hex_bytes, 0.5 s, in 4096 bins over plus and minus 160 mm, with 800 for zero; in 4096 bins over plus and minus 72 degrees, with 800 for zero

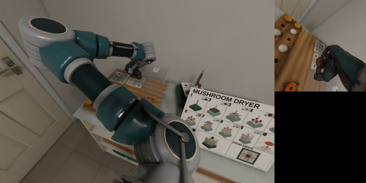R -19 400 526, 15 97 19, -78 0 62, 22, tips 17 21 107, 17 72 108, 6 44 67, -10 42 60, -22 40 54. Base. Head -68 45. Camera 613, 0 71 71, 100 0 0

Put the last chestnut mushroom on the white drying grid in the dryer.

42D3F5838888802A1DCED800800800800800800800800800800800800800800800800800800800800
